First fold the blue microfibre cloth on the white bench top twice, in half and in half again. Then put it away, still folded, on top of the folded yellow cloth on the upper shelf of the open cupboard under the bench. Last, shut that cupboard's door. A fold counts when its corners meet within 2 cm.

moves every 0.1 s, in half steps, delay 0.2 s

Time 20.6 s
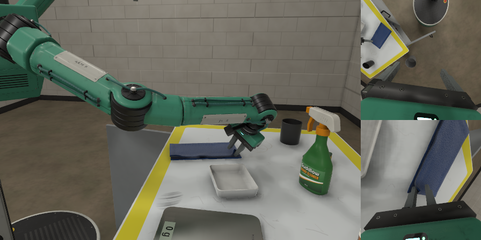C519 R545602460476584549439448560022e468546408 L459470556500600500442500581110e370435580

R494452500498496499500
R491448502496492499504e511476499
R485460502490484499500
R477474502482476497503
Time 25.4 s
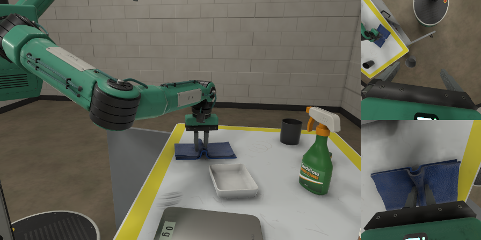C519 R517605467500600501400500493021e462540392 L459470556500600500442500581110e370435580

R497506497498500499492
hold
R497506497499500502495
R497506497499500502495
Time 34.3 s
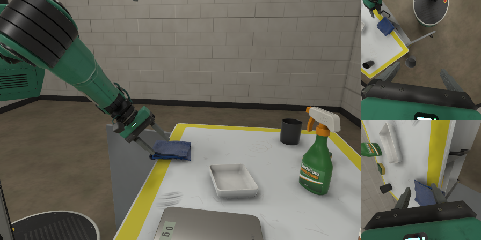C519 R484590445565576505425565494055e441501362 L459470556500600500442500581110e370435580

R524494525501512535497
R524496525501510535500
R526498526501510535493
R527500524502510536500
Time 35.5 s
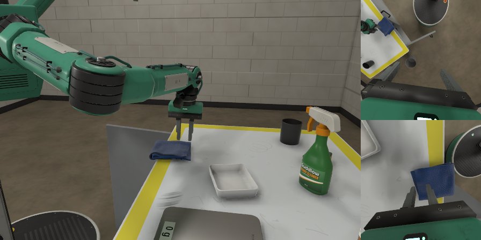C519 R503591461493600501401493511028e457527379 L459470556500600500442500581110e370435580

R498498501499500502500
hold
hold
R501516502500500500503
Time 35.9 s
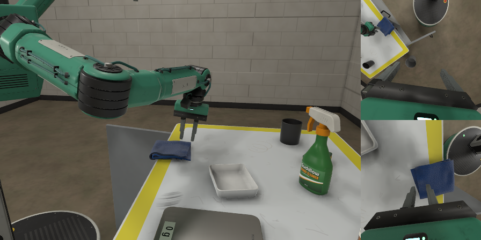C519 R504592462486599502402486513028e460530383 L459470556500600500442500581110e370435580

R505532505500500500504
R505540505
R503538503
R499534502
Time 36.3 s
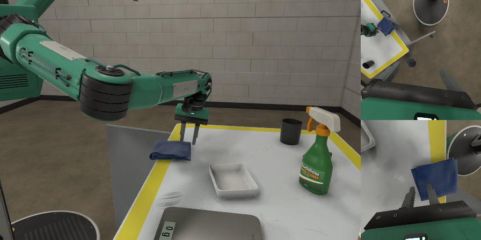C519 R505596462486599502402486513032e460532384 L459470556500600500442500581110e370435580

R498526499
R498524501
R498522501
R498512499
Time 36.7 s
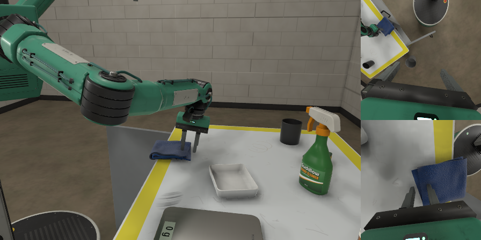C519 R506603463486599502402486513032e460535386 L459470556500600500442500581110e370435580

R498506499
hold
hold
R496504499499500498493
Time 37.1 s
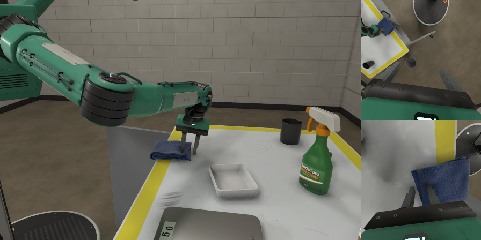C519 R506605463485599502402485512032e460536386 L458470556500600500442500581110e370435580

R494504500499500498487
R492504500
R492504500501500498493
R489504501
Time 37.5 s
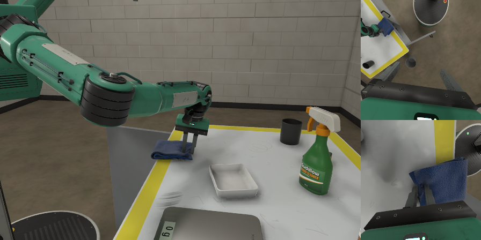C519 R505605463486599502402485512019e460536386 L458470556500600500442500581110e370435580

R491506502498500499495
R489506501498500499500
R489506501
R489506501
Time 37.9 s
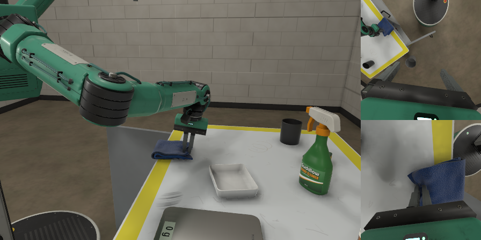C519 R504605463486599502402486512008e460536386 L459470556500600500442500581110e370435580

R490506499
hold
R496504499500500500500
R511502497501500504500
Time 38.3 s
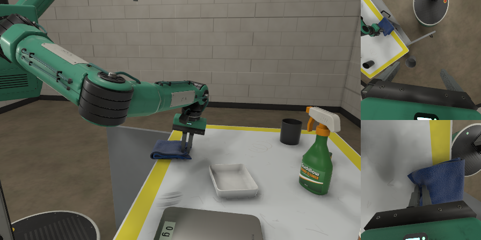C519 R503605463486599502402486512008e459536385 L459470556500600500442500581110e370435580

R526496495500500508500
R531486494501500511500
R526474497503500513500
R506454500502500515500
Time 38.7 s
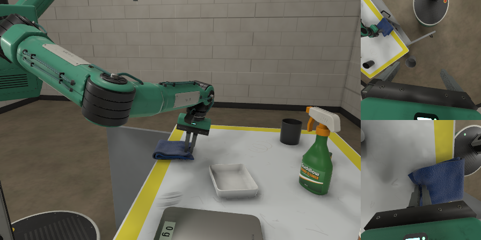C519 R507604463482598502403481512007e460536387 L459470556500600500442500581110e370435580

R487440503503500513500
R470436504
R463438506
R465448505
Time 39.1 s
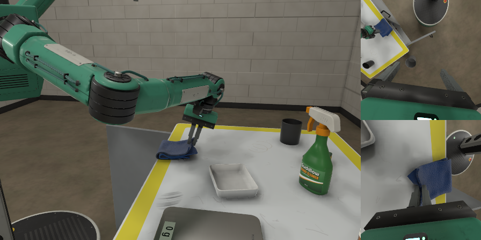C519 R508596462473596504405472512007e462536389 L459470556500600500442500581110e370435580

R472462503
R483480502498500499500
R493492502
R498498501500500500500
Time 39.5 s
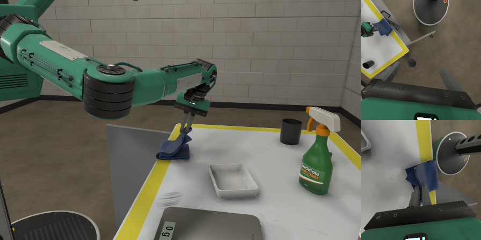C519 R501585463472596504405472512007e461532386 L459470556500600500442500581110e370435580

hold
hold
hold
hold
hold
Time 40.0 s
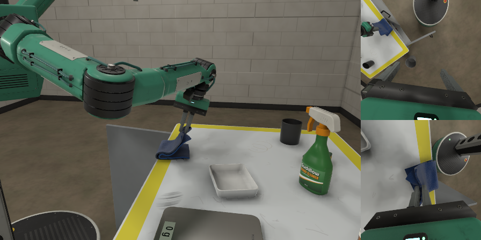C519 R501585463473596503405472512007e461531386 L459470556500600500442500581110e370435580

R478486504499500496500
R456476509500500492500
R441472511499500489500
R433476510497500487500
R428484511498500483500
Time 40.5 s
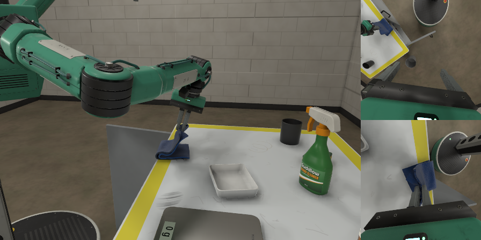C519 R497583464476597503404475512007e460530383 L459470556500600500442500581110e370435580

R431490510498500483500
R452500508500500494500
R480506505500500506500
R513512497502500521500
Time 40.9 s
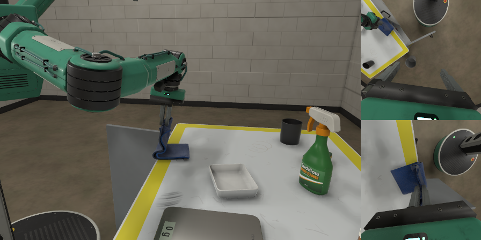C519 R485580466486599502402486513007e456525378 L459470556500600500442500581110e370435580

R537514496504500530500
R543512495505500533500
R535510495505500526500
R518504497502500515500
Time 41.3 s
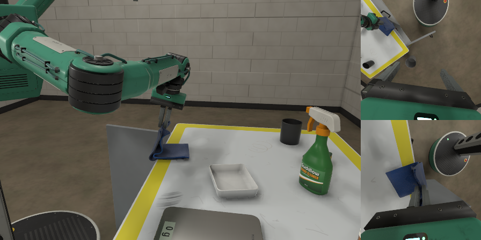C519 R483582466478597503403478512007e458528380 L459470556500600500442500581110e370435580

hold
hold
hold
hold
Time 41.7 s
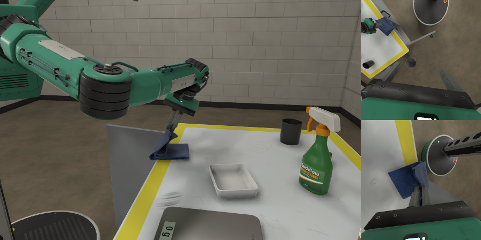C519 R490584465462592505408462512007e460531384 L459470556500600500442500581110e370435580

R511514497500498506500
R526528497503496513500
R534538497503496518500e520528539
R534542497503496519500e521528543
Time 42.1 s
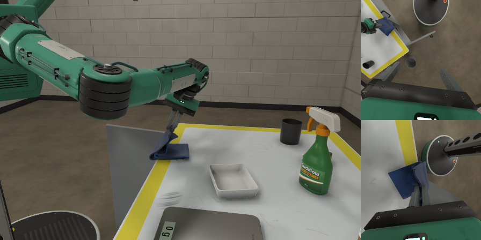C519 R491585465461592505409461511007e460532384 L459470556500600500442500581110e370435580

R528542497502496517500
R521540498500496515500
R517536498501498513500
R513532499501498511500
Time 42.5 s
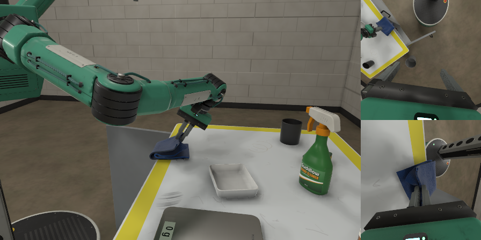C519 R498594464448585505415448508007e464538392 L459470556500600500442500581110e370435580

R506518500500498506500
R500504500
hold
hold
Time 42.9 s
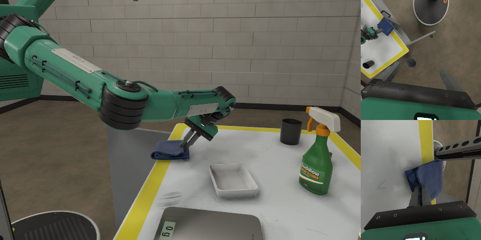C519 R501601464441581505420441506007e465542399 L459470556500600500442500581110e370435580

R498496499500500500507
R500494500500500500515
R502492501
R504486501501500498504
